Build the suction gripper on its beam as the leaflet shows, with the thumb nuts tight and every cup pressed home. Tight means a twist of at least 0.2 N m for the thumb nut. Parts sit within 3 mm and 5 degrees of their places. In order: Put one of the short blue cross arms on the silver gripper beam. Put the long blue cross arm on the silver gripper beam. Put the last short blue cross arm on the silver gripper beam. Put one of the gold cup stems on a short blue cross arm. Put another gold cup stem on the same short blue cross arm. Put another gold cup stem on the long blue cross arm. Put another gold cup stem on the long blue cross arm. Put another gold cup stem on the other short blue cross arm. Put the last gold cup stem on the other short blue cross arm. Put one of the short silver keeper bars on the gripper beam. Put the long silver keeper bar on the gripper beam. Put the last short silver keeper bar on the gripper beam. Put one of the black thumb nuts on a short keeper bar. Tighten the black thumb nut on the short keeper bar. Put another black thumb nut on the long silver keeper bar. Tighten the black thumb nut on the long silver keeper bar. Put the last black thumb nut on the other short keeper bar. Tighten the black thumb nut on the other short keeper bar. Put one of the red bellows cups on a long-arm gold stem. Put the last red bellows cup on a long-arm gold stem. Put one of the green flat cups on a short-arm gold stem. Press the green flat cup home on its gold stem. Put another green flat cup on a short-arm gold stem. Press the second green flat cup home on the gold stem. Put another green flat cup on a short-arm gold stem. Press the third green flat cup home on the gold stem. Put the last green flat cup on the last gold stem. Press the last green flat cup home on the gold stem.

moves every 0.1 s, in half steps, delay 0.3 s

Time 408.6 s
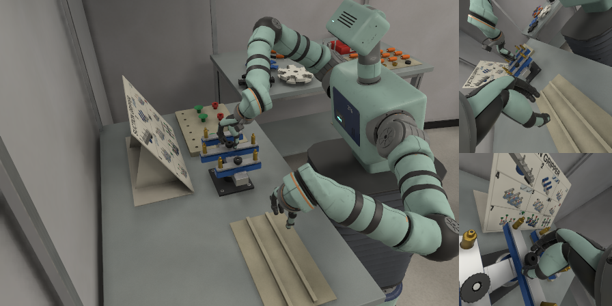C536 R497661484499600502424498564033t513516605i518562606m503562605e529591535 L528659399500600501531501405036t513485604i518436605m503437605e600643370

R502496504500458500500
R502498504500444500500
R502498504500426500500
R502498502500412500500
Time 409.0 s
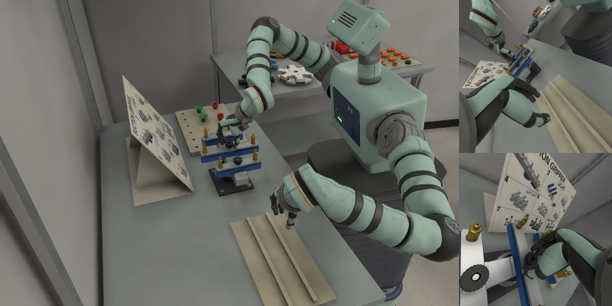C536 R497661484499600503415498552033t513516605i518562606m503562605e528591538 L528659399500600502531501405036t513485604i518436605m503437605e600643370

R502498504498408500500
R500498504498408500500
R500496504500408500500
R502498502500406498500
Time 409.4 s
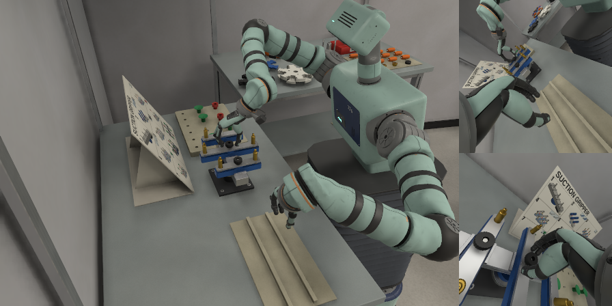C536 R496661484498600502400498496033t513516605i518562606m503562605e521597553 L528659399500600502532501405036t513485604i518436605m503437605e600643370

R502498502498406498500
R502498504498408498500
R500498504498408500500
R500498502498408500500
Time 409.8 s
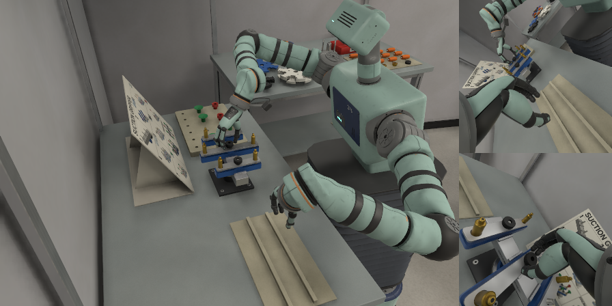C536 R494661483497600501433499425033t513516605i518562606m503562605e515614573 L528659399500600502532501405036t513485604i518436605m503437605e600643370

R500498500500408498500
R502498500500406498500
R502498502500406498500
R502498502500408498500
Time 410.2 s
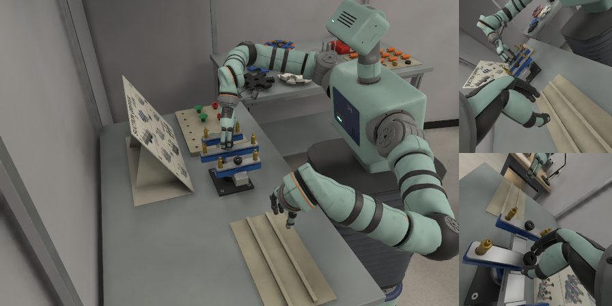C536 R494661481497600499488499401033t513516605i518562606m503562605e514623576 L528658399500600501532501405036t513485604i518436605m503437605e600643370

R502498502500420500500
R502498500500434500500
R504496500500450500500
R504496502500466502500
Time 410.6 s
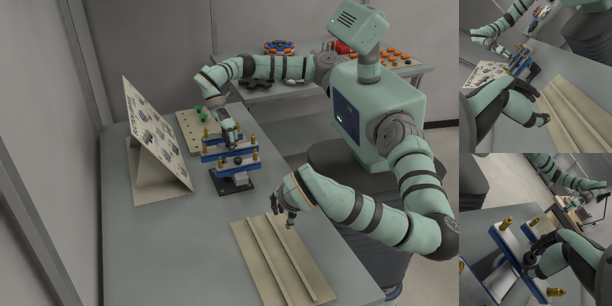C536 R494661480500600497555498416033t513516605i518562606m503562605e512631566 L528659399500600501531501405036t513485604i518436605m503437605e600643370

R504498504502482502500
hold
hold
R502498502500500500500t500504500i500496500m500497500
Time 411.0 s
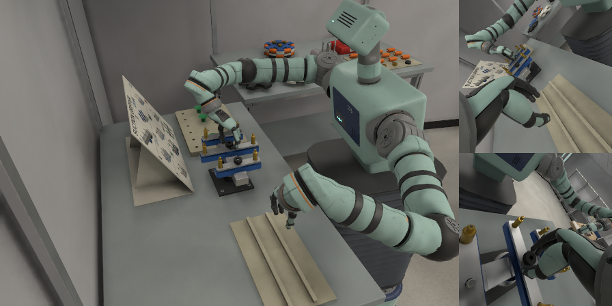C536 R495661479500600497580498440033t513516605i518562606m503562605e512631555 L528659399500600501531501405036t513485604i518436605m503437605e600643370

Rt500507500i500494500m500495500
Ri500494500m500495500
Rt500506500i500493500m500495500
Rt500500499i500493500m500495500
Ri500498499m500495500
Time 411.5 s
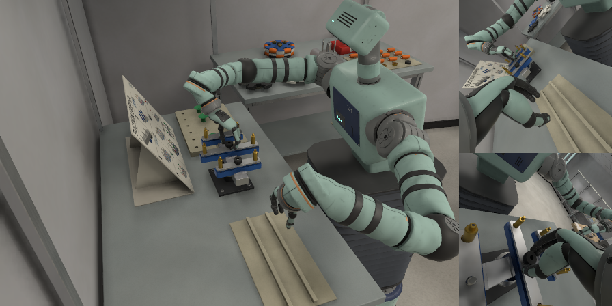C536 R495661479501600497580498440025t513521605i518558606m504559605e512631555 L528659399500600501531501405036t513485604i518436605m503437605e600643370

Ri500499499m500495500
Rt500501500m500495500
R502496504500502500500t500502500i500496500m500499500
R502496504500510500500t501507499i500493499m500499499
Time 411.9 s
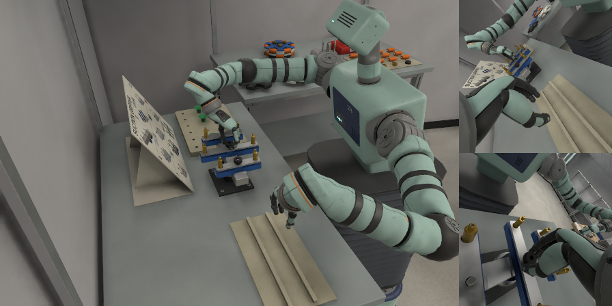C536 R495661479501600497580498440021t512520605i518555606m504554605e512631555 L528659399500600501531501405036t513485604i518436605m503437605e600643370

R500496504500522500500t501511498i500491498m500498498
R500496504500536500500t501512497m500497498
R500496504500548500500i499491497m500496498
R502496504498560500500t503512497i499490497
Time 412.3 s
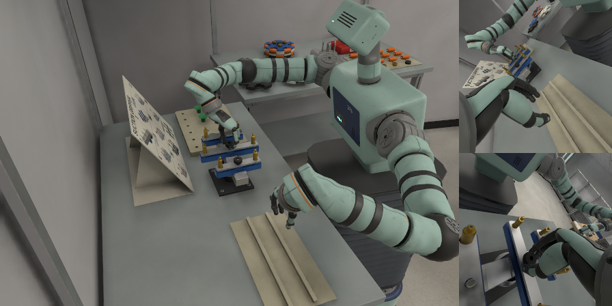C536 R495661479500600498577498436020t512521604i518554606m503552606e512631557 L528659399500600502531501405036t513485604i518436605m503437605e600643370

R502496504498572502500t503512497i499489496
R502496504500576500500
R502496504498576500500
R502496502498576500500t504513497
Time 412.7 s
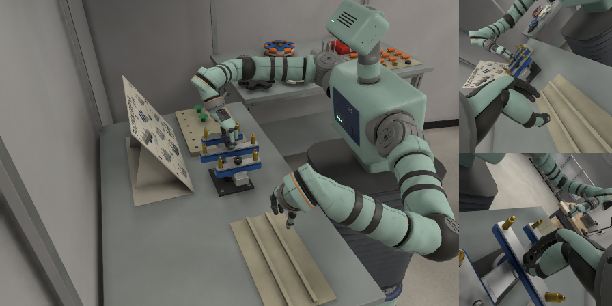C536 R494661479500600498552498414018t511522604i518554606m503551605e512632565 L528659399500600502531501405036t513485604i518436605m503437605e600643370

R504496502498576500500
R504496502498576500500
R504496502500576500500
R504496502500576500500
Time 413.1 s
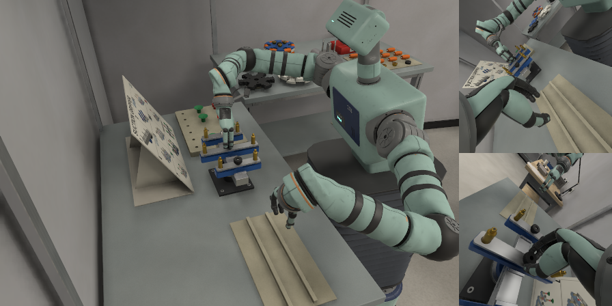C536 R494661481498600499496499400018t511522604i518553605m503551604e513626575 L528659399500600502531501405036t513485604i518436605m503437605e601643370

R504496502500578502500
R504496500500578502500
R504496500498576500500
R504496500498576500500t506513496
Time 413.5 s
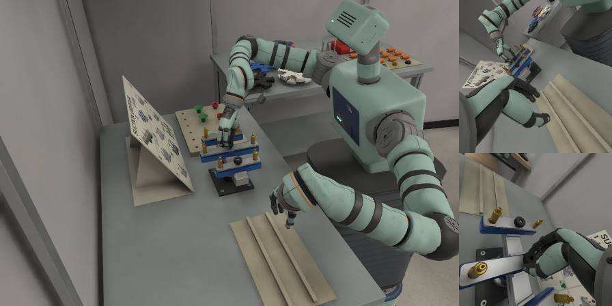C536 R494661483498600500436499423018t511522604i518554605m503551604e516613573 L528659399500600501531501405036t513485604i518436605m503437605e600643370

R504496500500576502500
R504494500502578502500
R504496498502578500500
R504496498500576500500
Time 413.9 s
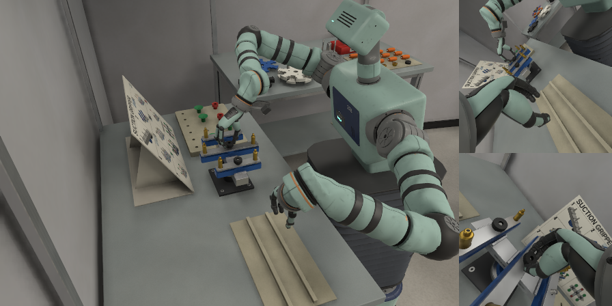C536 R495661484498600500405498470018t511522604i518553605m503551604e518602561 L528658400500600501531501405036t513485604i518436605m503437605e600643370

R504494498500574502500
R502496498502566502500
R502496498500556502500
R502496498500542500500
